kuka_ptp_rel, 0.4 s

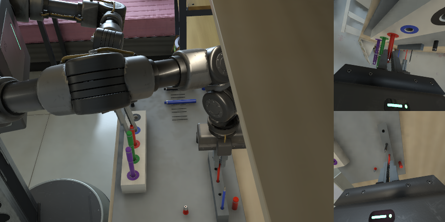R joints 121 33 -139 70 -69 34 -136, 610 -432 1029, 0 0 -100, 98 -21 0, 5. L joints 73 0 -82 108 -40 -34 94, 415 -237 1007, 20 -85 -50, 97 23 0, 11. Torso joints 720. Base. Camera 382 -942 1742, 14 70 -70, 97 -24 -4

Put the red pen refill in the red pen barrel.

R: PTP_REL {A1 0.08, A2 -0.12, A3 -0.08, A4 -0.18, A5 -0.09, A6 0.18, A7 -0.13}
R: GRIP(0.3)
L: PTP_REL {A1 -0.38, A2 0.07, A3 -0.15, A4 -0.15, A5 0.38, A6 -0.04, A7 -0.60}
L: GRIP(0.0)
